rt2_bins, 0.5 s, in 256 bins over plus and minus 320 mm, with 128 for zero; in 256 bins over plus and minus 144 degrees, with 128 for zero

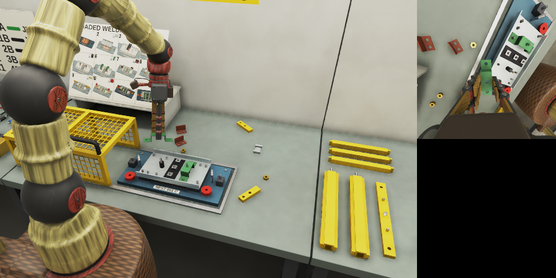R 500 -38 935, -27 2 -96, -87 -43 24, 27. Camera -364 -461 1603, 77 22 -60, 25 -97 -2

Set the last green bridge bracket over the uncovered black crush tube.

0 107 119 135 130 119 158 219
